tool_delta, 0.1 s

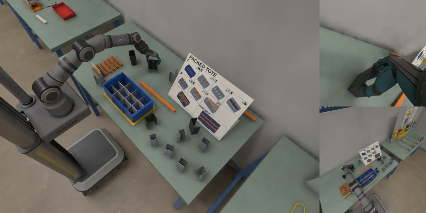R -39 951 934, 0 100 0, 99 0 -12, 53, tips 13 7 105, 17 72 105, 3 72 105. Base. Camera 1031, 0 85 52, 100 0 0

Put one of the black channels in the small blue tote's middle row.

R500500488500500500485t501521498i500486499m500493499 B500500500
